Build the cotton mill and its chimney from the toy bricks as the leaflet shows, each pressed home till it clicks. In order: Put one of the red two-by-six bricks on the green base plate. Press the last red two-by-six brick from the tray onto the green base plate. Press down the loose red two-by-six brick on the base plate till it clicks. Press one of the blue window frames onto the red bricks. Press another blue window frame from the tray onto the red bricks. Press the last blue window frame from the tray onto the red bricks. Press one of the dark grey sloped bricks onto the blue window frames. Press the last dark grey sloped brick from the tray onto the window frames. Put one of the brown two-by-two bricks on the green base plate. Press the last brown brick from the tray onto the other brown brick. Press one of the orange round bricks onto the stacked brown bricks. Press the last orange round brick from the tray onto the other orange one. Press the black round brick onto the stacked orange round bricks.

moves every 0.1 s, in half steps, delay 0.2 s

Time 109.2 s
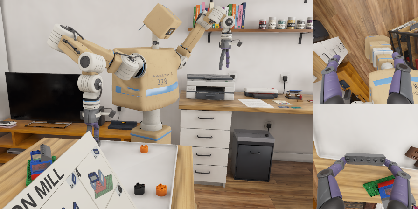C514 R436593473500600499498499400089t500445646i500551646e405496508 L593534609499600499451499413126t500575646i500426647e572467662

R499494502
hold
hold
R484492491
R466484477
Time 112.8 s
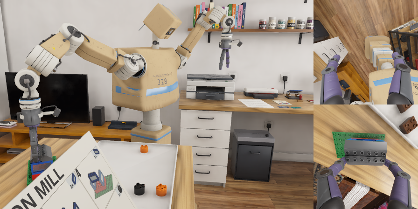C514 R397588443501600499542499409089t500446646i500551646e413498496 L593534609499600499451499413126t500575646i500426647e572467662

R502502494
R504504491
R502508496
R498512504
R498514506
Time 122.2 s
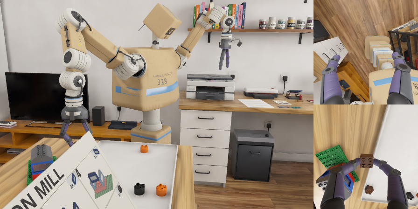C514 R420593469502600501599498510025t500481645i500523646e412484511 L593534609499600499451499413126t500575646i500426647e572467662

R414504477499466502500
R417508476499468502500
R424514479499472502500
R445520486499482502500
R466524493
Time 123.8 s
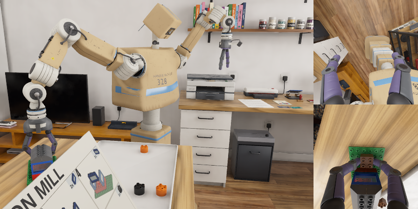C514 R394603462501600501591499541025t500481645i500523646e409494505 L593534609499600499451499413126t500575646i500426647e572467662

R502506501
R499506497
R496504498
R493502501
R495502507t500522490
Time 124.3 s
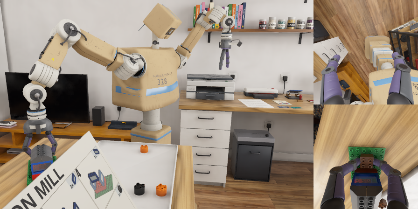C514 R394603462501600501591499541025t500482645i500523646e409494504 L593534609499600499451499413126t500575646i500426647e572467661

R498502510
R504504510
R508504506
R506504500
R502506494
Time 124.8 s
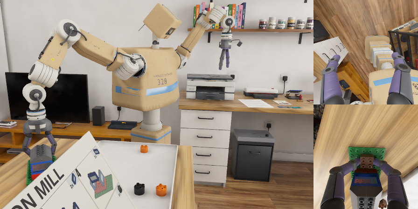C514 R394603462501600501591499541025t500481645i500522646e409494505 L593534609499600499451499413126t500575646i500426647e572467662

R501510498
R499514502
R499516502
R499520502
R501520503501500498500
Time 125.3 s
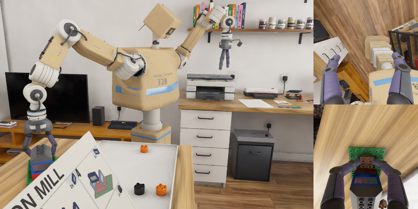C514 R394603462500600500591500541025t500482645i500523646e409495504 L593534610499600499451499413126t500575646i500426647e572467661

hold
R501514503
R501508503
hold
R501508503
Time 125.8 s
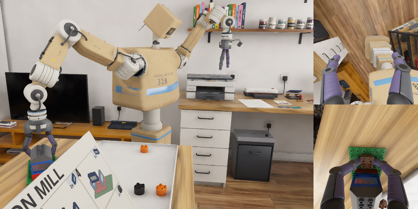C514 R394603462500600500591500541025t500482644i500523646e409494504 L593534610499600499451499413126t500575646i500426647e572467662

hold
hold
R499512502500500496500
R499518502500500494500
R499522502
R501526503
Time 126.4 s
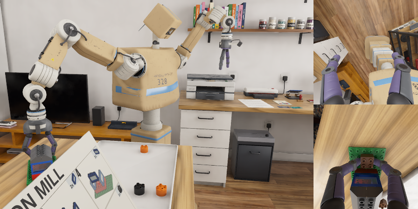C514 R394603462502600500591499541025t500482644i500524646e408495505 L593534610499600499451499413126t500575646i500426647e572467661

hold
hold
R501518503
R501510503
hold
R501510503502500496500
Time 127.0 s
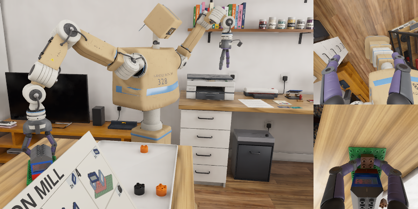C514 R394603462502600500591499541025t500482644i500524646e408495505 L593534610499600499451499413126t500575646i500426647e572467661

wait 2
R501508503t500517494i500472489
Rt500506498i500490497
Rt500499500i500501500
R501504503t500497500i500503500
R501488503t500496500i500503500
R501468503
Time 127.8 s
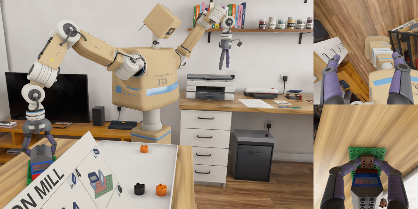C514 R394603462503600500591497541027t500482644i500525646e408495505 L593534610499600499451499413126t500575646i500426647e572467661

R498438504500496500500t500498500i500502500
R503414503500490500500t500497500i500501500
R512404492500478500500t500496501i500500501
R524412479500468500500t500495502
R538432460500464500500
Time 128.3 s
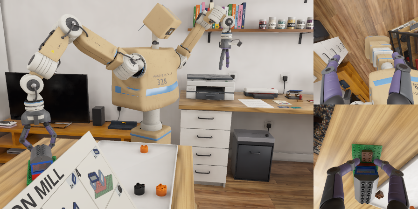C514 R394590462503600501589497546035t500477644i500528646e413485508 L593533609499600499451499413126t500575646i500426647e572467662

R553456446500464500500t500497501
R563480435500462500500
R566496434498462499500
R566510434498462499500
R566518434497462501500
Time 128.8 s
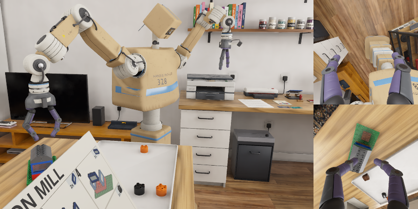C514 R407578449501600502570498572039t500472646i500528647e424481500 L593534609499600499451499413126t500575646i500426647e572467662

R565524436497464501500
R563524437497464501500
R560526438498466499500
R556530443498472499500
R543532459498484499500
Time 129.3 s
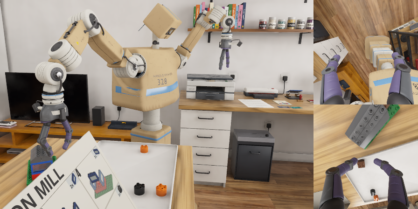C514 R424584433500600501542499591039t500472646i500528647e434489486 L593534609499600499451499413126t500575646i500426647e572467662

R524530478497494501500
R510524491
R503514499
hold
hold
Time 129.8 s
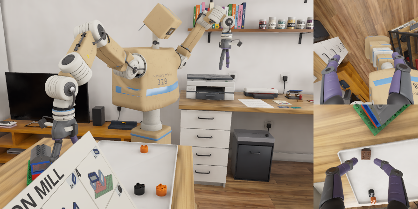C514 R432592425500600501532499595039t500472646i500528647e439496480 L593534609499600499451499413126t500575646i500426647e572467662

hold
R501510503t500496500i500504500
R503526503
R503536503
R502538505
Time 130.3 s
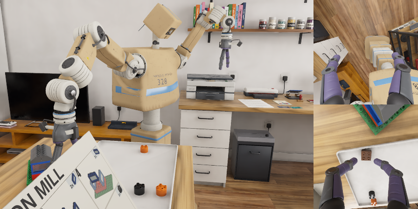C514 R433595424500600501532499595044t500469646i500530647e438498479 L593534609499600499451499413126t500575646i500426647e572467662

R500532504
R498522504
hold
hold
R501496503
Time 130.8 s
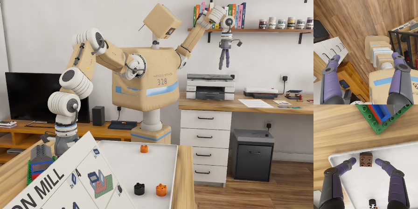C514 R433603425500600501532499595047t500468646i500532647e438502477 L593534609499600499451499413126t500575646i500426647e572467662

hold
Rt500505500i500495500
hold
Ri500495500
Rt500505500i500495500
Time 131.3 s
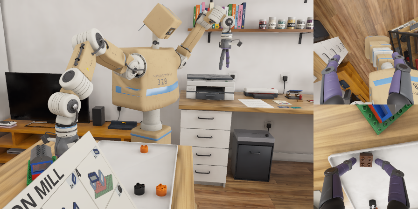C514 R433603425500600501532499595041t500471646i500529647e438502477 L593534609499600499451499413126t500575646i500426647e572467662

Rt500505500i500495500
Ri500495500
Rt500505500i500495500
Rt500505500i500495500
Rt500505499i500492498
Rt500513494i500478491
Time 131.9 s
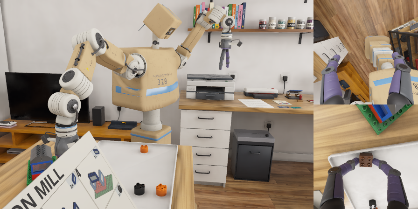C514 R433603425500600501532499595028t500478646i500523647e438502477 L593534609499600499451499413126t500575646i500426647e572467662

R498498504t500522490i500466483
Rt500524489i500465482
R498494504i500465482
R498484504
R499470502
R500456504
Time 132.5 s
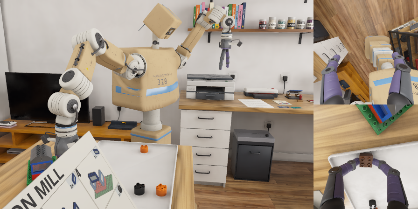C514 R433602425500600501532499595025t500479645i500521646e438502478 L593534609499600499451499413126t500575646i500426647e572467662

R500446504
R500448504
R499456502
R499474502
hold
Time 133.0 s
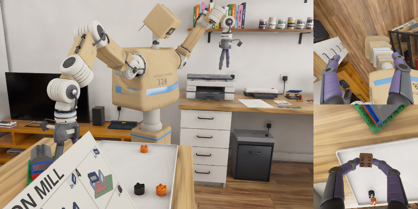C514 R433591425500600500532500595025t500479645i500521646e439495481 L593534609499600499451499413126t500575646i500426647e572467662

hold
hold
R498478506
R497460514
R490454541500504500500
R483460569500510500500
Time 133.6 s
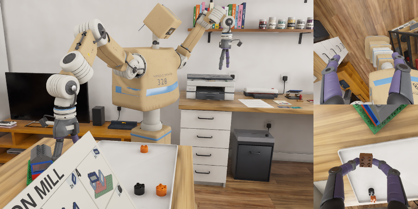C514 R433588425500600501532499595025t500479645i500521646e439492482 L593534609499600499451499413126t500575646i500426647e572467662

R477472586501522498500
R473482591503532499500
R463486589502536501500
R453488582502536501500e467472558
R440488572502538501500
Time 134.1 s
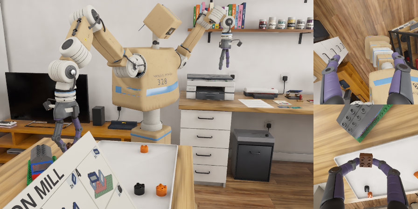C514 R428581443500600500548500588025t500479645i500521646e429480498 L593533609499600499451499413126t500575646i500426647e572467662

R428488563503538499500
R419488549500536500500
R412494539500538500500
R413508531502538501500
R420526525502536501500
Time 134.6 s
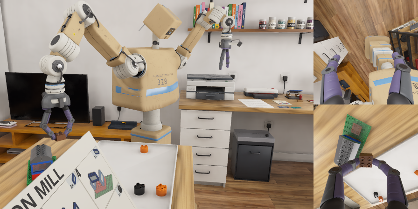C514 R410578458501600500574499567025t500479645i500521646e420478510 L593534609499600499451499413126t500575646i500426647e572467662

R443550518500532500500
R469568513499528502500
R488564508499518502500
R498550506
R499530502
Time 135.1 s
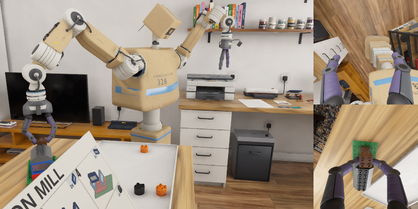C514 R395590462501600501590499543025t500479645i500521646e411487508 L593534609499600499451499413126t500575646i500426647e572467661

R501516503
R498504504
hold
hold
hold
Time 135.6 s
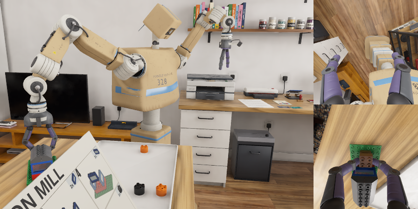C514 R395597462501600501591499542025t500479645i500521646e410490507 L593534609499600499451499413126t500575646i500426647e572467662

R497502501
R497504501502502501500
R498504499
R498500499
R496500500
R493500501
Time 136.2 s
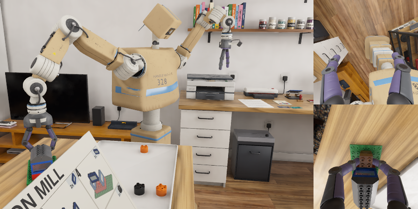C514 R395598462500600502591499541025t500479645i500521646e410491506 L593534609499600499451499413126t500575646i500426647e572467662

R496500505
R501500509
R505500509
R507500503
R506500496
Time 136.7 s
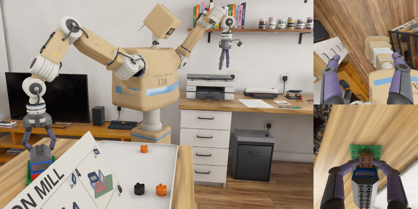C514 R394598462500600501591499541025t500479645i500521646e410491506 L593534609499600499451499413126t500575646i500426647e572467661

R501502492
R495502496
R490502502
R495506507
R500510506
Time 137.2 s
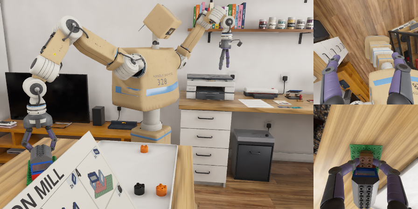C514 R395598461500600502591499541025t500479645i500521646e410491505 L593534609499600499451499413126t500575646i500426647e572467661

R502512505
R502512505
R502512505500500500500
R500510504
R500504504
